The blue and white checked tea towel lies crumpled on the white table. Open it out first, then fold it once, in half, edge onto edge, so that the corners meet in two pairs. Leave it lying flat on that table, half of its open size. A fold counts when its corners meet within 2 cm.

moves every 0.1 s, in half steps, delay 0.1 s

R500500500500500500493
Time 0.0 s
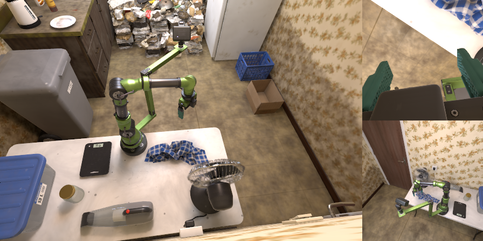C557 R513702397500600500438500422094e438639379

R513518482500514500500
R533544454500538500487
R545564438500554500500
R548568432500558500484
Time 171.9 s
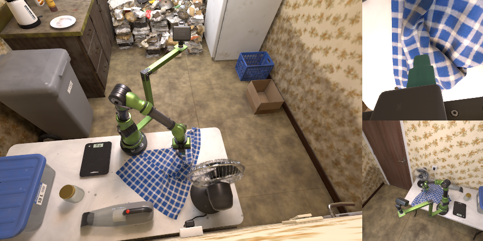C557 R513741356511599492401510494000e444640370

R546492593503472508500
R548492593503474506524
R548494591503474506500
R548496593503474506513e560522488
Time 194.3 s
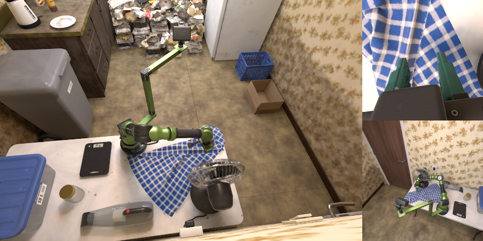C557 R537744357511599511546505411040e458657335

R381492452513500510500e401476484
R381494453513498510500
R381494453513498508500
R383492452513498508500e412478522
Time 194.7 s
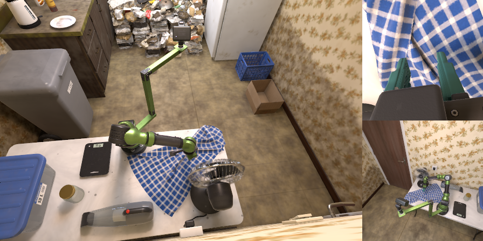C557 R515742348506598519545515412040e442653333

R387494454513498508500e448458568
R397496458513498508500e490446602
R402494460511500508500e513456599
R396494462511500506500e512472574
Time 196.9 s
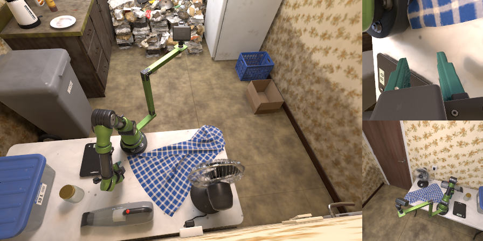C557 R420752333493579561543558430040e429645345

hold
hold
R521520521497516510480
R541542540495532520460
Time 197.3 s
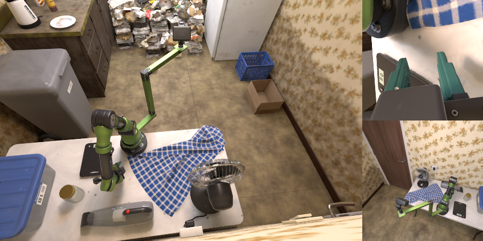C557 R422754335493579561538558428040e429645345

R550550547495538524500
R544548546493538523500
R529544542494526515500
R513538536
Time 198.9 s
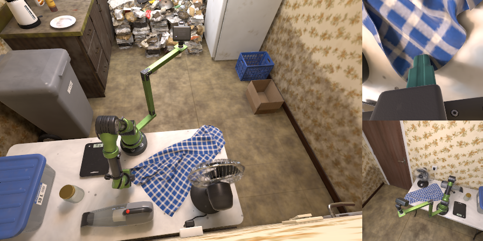C557 R432768324499592539506539408000e433648340

R498440500496542516508
R497460504496568526512
R497470506498582530500
R497472506498586530509
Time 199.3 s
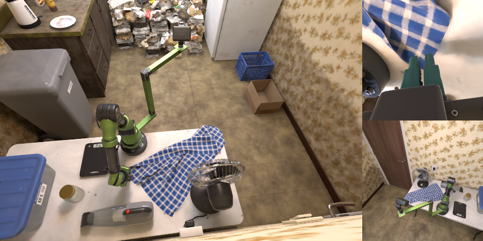C557 R431757324500593536468534412006e433643351

R497476506496586530500
R495480505496584530518
R495484503498584530500
R497488504498586528505
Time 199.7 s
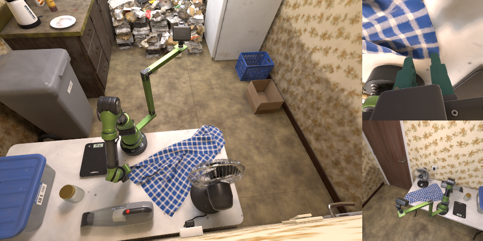C557 R431752325501594533416518449024e433641358

R497492506498588528500
R495496505498586526505
R495500505498586526500
R497502506498586526506
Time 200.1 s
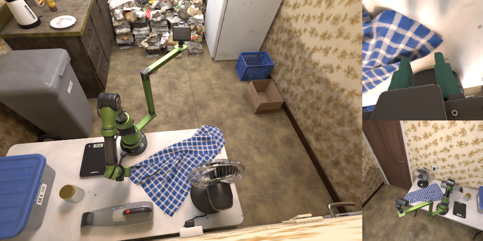C557 R430751327502595530402496517034e432640362

R497502504498586526500
R495502503497582524500
R497502504498552516500
hold
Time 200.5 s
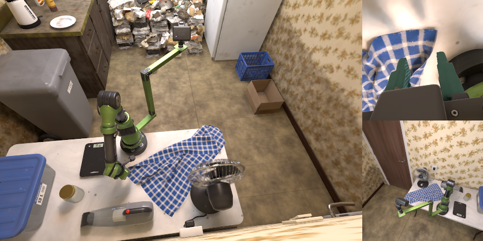C557 R429751327502596527425483564040e432639364

hold
R500500500500500500500
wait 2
R490524515500514488495
R482550530497526477491
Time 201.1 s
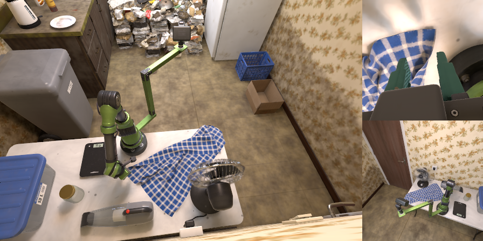C557 R429752328503596527427483566040e432639364

R479558534497530475500
R482554528497526477500
R488546516498516486500
R495538507
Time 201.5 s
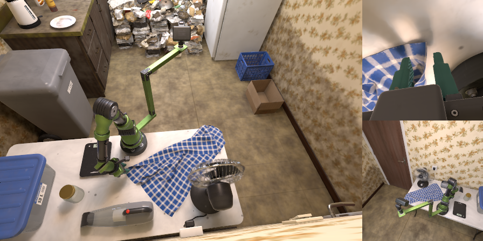C557 R425765334526594523441496581031e429642352

R498528502
R500520502500500500469
R500510500
hold
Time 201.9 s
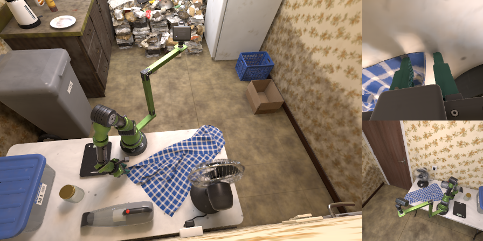C557 R425768334526594522441497581031e429644348

hold
hold
hold
R500508502502500502500
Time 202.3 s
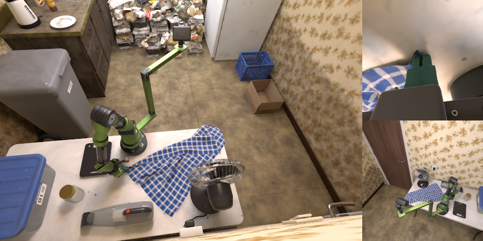C557 R425768334526594522441497581002e429644348

hold
R502504502
R504486501
R508464499
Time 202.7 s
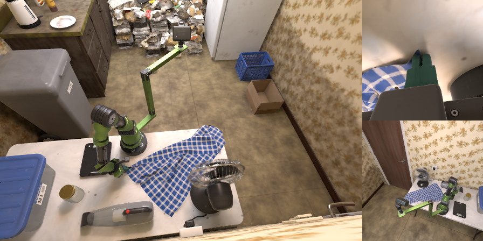C557 R425768334526594523441497581002e429644348

R508450497
R508450497
R506470497
R502490498
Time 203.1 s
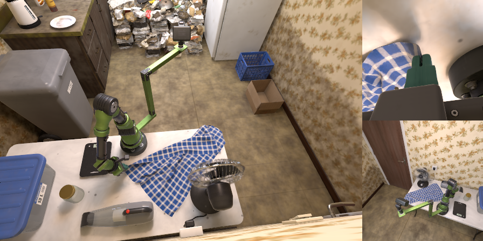C557 R427758334525594523441496581002e429640361

hold
hold
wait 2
R511458495499498504500
R524416489497496508500
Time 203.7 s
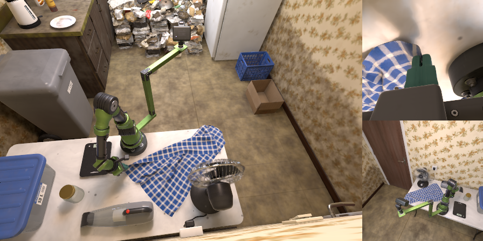C557 R427758334525594523441496581002e429639365

R530400484497494510500
R533402482497496510500
R542406475493496507500
R551412469487496506500
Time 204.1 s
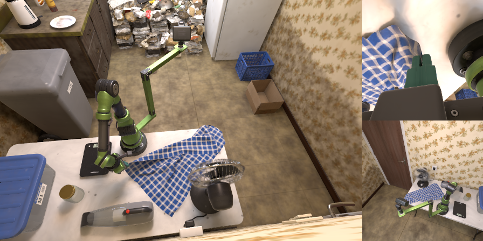C557 R433737330517596520439495579002e426639385

R558420461481498505500
R565426456477498505500
R567430453477498505500
R569432451475498503500
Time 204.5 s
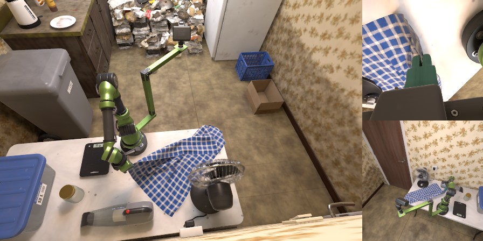C557 R446720322512599506437503578002e424640391

R570434449475498503500
R572442447475498503500
R575466440473498502500
R575494436471496502500
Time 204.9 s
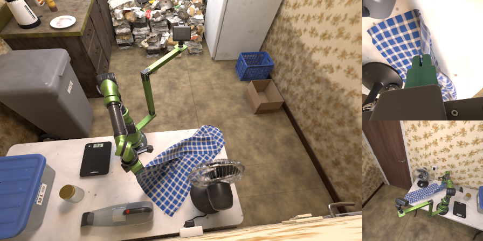C557 R461707311510599489436515576002e426639387

R567532437476496501500
R556564443482496500500
R545582450486496498500
R539588453486496498500
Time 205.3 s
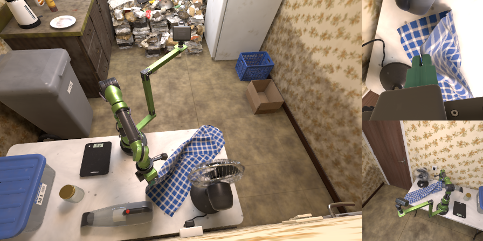C557 R475716298509596474434525571002e432638375

R537590453486496498500
R536590455486496498500
R536586458488496498500
R534582460490496499500
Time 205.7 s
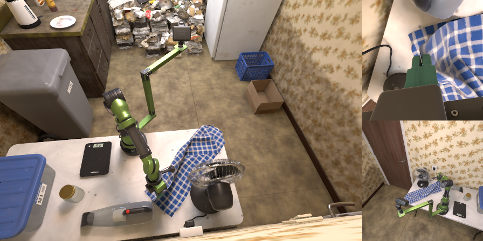C557 R482732289511594467432531567002e438640364

R531578464
R529572468
R526570469e538532441
R524564473
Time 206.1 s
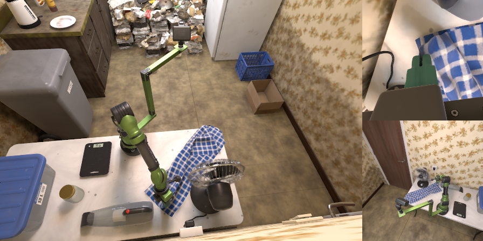C557 R489748281512592463432535564002e447645350

R514540484
R505514495
hold
hold
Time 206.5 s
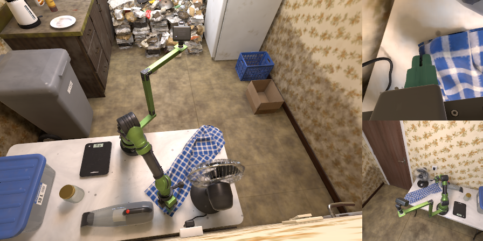C557 R493757278512592463432535564002e452649343

hold
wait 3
R505512495
R510526489
R512532487
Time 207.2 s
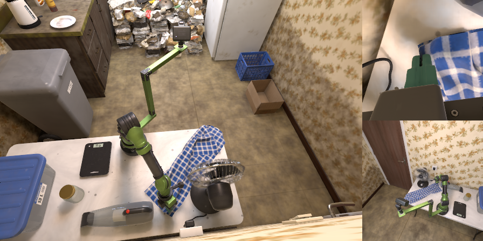C557 R493758277512592463432535564002e453650343

R512530489
R507532495
R501532496
R500520500
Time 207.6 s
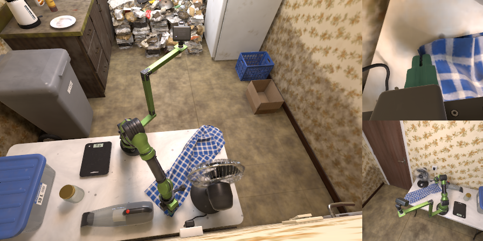C557 R495765275512592463432535564002e457654339

R500506500
hold
hold
R500502500500500500518
hold
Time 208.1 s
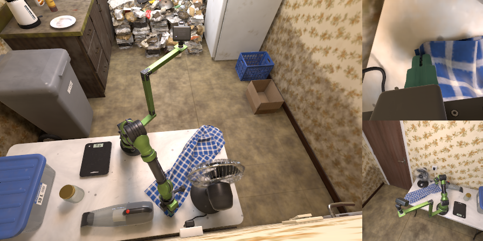C557 R495767275512592463432535564002e459655338

hold
hold
hold
hold
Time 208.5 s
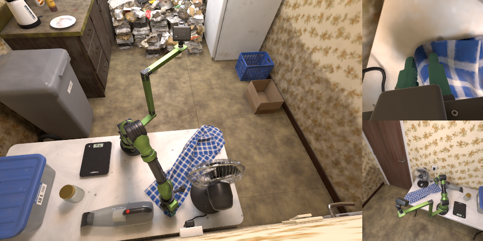C557 R495767275512592463432535564020e459655338

R500500498
R510494489
R516486484
R500460502498498502500
R474438529495494503490
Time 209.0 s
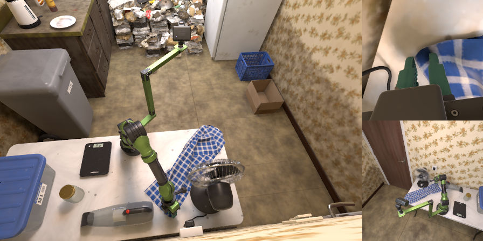C557 R496763274512592463431535564020e457654339

R451448550497488510500
R435472560500486516480
R429490565503486523500
R427500565503486525500
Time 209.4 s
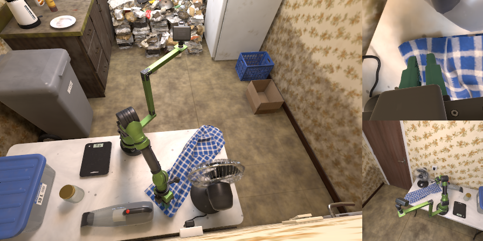C557 R484756286506592462422528556000e450645351

R429512563506482527500e478484529
R431520559508482527500
R441528548509484525500
R452534538507486521500
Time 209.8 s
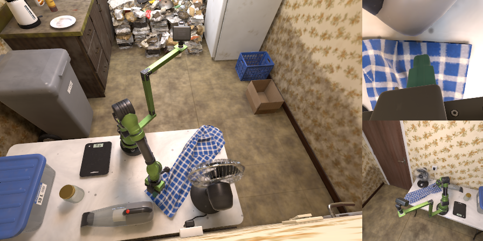C557 R471758297494594466413512548000e447643355

R467540522504492515500
R483544510
R494536503
R495524503502502498500
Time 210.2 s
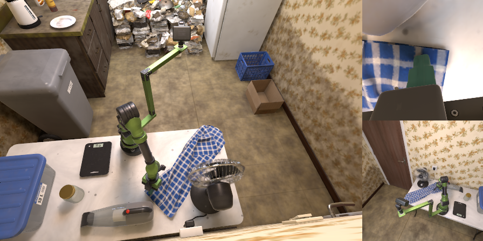C557 R465767301488594468410503543000e451645353

R483512520510508499500
R468506542518512498500
R460506553522516499500
R458506553524516499500
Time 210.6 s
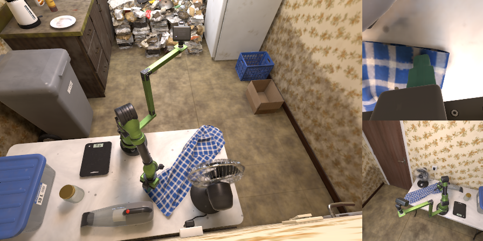C557 R461769306487596476413501549000e449645351

R457506551525516497500
R453504550525518497500
R451504546527518498500
R448504539527518496500
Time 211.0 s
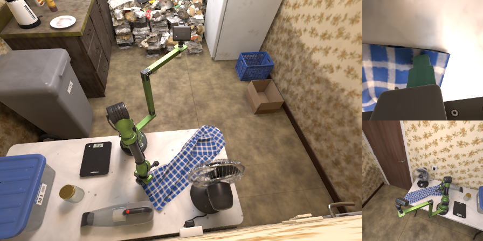C557 R450769317487599497420491560000e440643351

R445504533527518494500
R444502529527516494500
R442500524527516494500
R441500520523516495500
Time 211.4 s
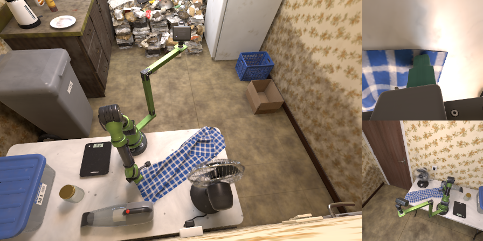C557 R439769323493598517428483567000e433644349

R442502514517514496500
R440502510510512497500e484504488
R439502506506512497500e493504489
R439504504505512497500e496506487
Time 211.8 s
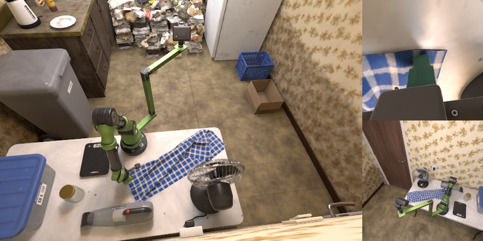C557 R428768325497597526433479571000e430644347

R441504504505510497500e490508485
R445498505506510499500e492506487
R466474499e498494512
R491448495
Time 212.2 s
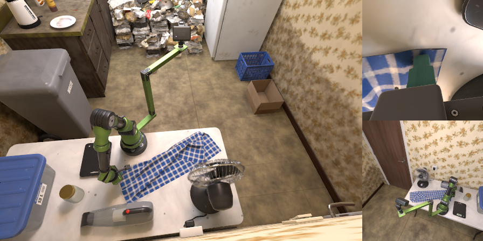C557 R416766326502596529438478576000e428645346

R505432493
R507434495
R506458497
hold
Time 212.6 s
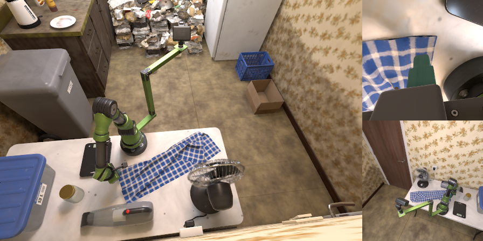C557 R417755325501596529439478576000e429641356

R500498500
hold
R508498499498500500510
R550488503492500499508
R596478509486498498513
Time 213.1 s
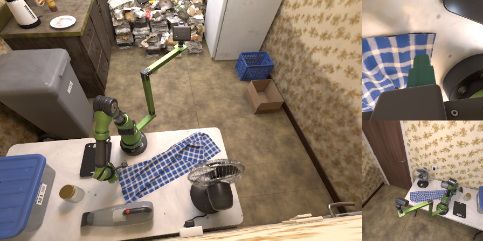C557 R419753325501596528438479576000e430640361

R619472512482498498500
R623472513482498498510
R623476515482498496500
R625480519484496496505
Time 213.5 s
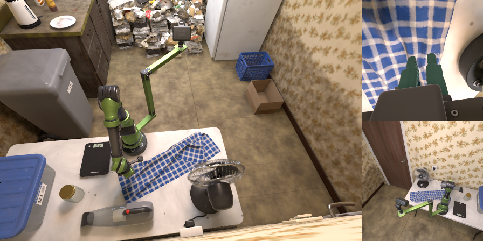C557 R443748327502599516437489577020e430638375

R624486525488496496500
R623490527492498497504
R623494531494498497500
R625496533495498495505
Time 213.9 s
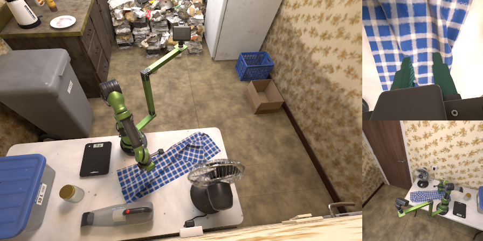C557 R469745332503600507435496576029e432638376

R624498535495498495500
R624500535494496497504
R622502537494496497500
R622502537495498495505
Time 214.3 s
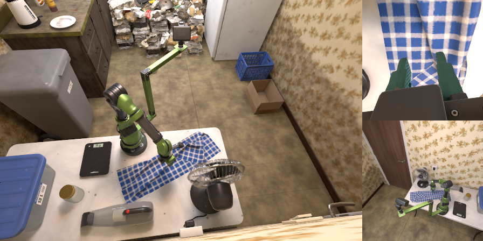C557 R495745340504600503433500574038e441640368

R624502535495498495500
R625502533494496497500
R623510533
R623518531496498497500
